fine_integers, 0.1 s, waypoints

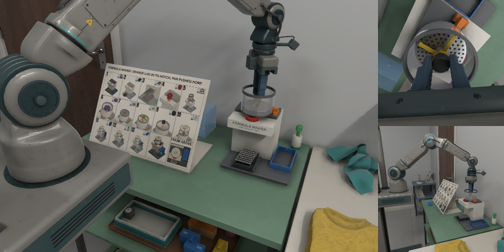R 600 -292 239, -1 0 -100, -79 -61 1, 25. Base. Camera -264 -489 582, 79 40 -47, 45 -89 0
60034,-29221,23949,28172,-13818,-138,2489,0,0,0

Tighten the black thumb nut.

59946,-29225,23939,25195,-18730,-148,2096,59,-2,9
